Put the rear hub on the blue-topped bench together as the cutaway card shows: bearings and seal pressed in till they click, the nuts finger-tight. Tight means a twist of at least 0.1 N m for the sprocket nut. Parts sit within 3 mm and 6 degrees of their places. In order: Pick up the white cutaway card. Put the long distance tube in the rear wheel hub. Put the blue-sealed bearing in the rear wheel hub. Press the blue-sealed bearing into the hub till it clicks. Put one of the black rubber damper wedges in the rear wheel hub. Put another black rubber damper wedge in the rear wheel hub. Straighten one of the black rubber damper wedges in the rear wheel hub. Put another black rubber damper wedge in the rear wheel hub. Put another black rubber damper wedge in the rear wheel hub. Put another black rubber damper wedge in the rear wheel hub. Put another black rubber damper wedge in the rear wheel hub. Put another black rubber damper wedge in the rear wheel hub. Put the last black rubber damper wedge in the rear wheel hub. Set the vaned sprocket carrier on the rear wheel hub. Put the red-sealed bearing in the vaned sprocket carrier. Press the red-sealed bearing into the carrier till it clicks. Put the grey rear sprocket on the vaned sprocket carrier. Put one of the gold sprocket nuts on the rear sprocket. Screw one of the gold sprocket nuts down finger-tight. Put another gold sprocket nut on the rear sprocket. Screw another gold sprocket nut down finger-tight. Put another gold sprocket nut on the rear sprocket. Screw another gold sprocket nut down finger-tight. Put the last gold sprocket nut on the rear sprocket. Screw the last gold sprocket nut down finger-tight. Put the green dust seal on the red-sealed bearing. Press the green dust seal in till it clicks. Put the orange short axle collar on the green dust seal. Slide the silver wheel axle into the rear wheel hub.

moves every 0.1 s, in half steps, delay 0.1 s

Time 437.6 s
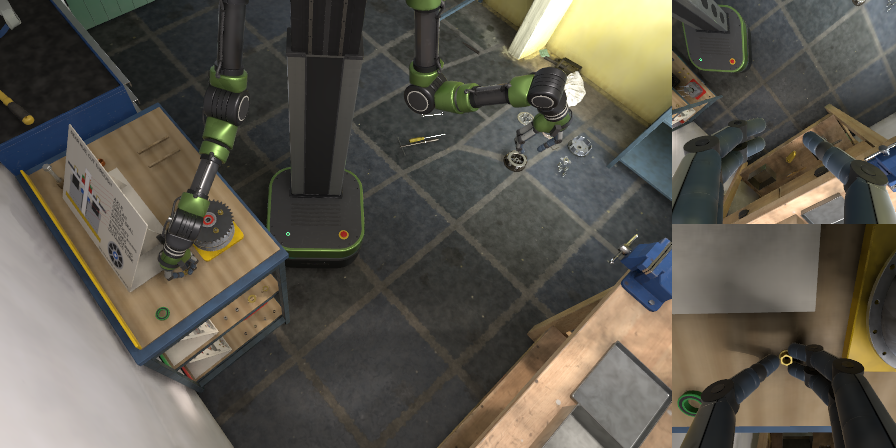C563 R410824368500600500569500572006t500488646i512512647m488509647e446733456 L660744440500600500600500498040t500529645i512472647m488472646e586738482

Rt500501500i500495500m500495500
Rt500504498i500498499m500498499
Rt500507497i500497498m500496498
Rt500511495i500495497m500495497
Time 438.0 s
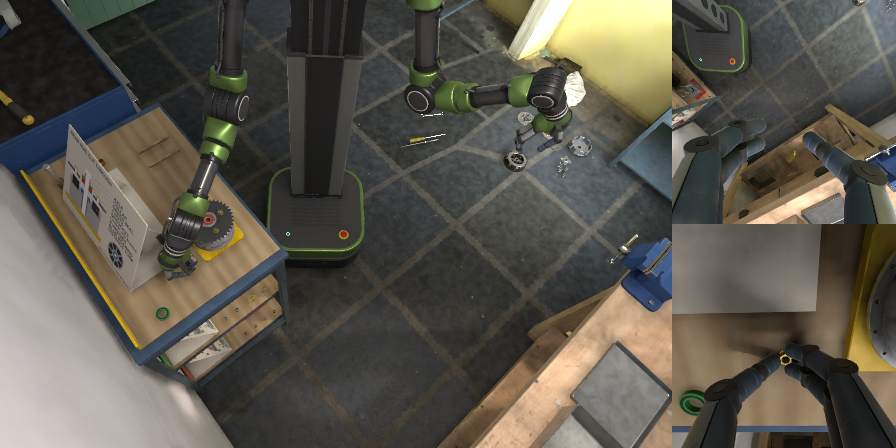C563 R410824368500600500569500572003t500488646i512510647m488507647e446733456 L660744440500600500600500498040t500529645i512472647m488472646e586738482

hold
Ri500493497m500494497
hold
Rt500508497
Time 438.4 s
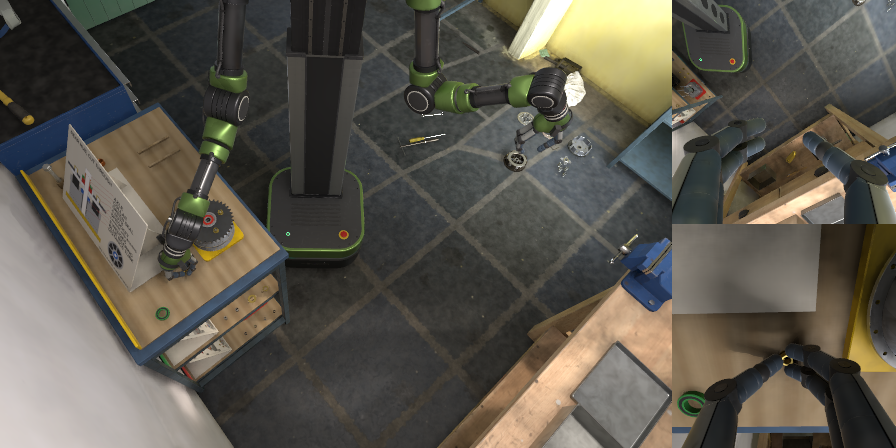C563 R410825368500600500569500572001t500490645i512510646m488507646e446733456 L660744440500600500600500498040t500529645i512472647m488472646e586738482

hold
hold
R501484504500502500500
R501464504500504500500
R501434504502512499500
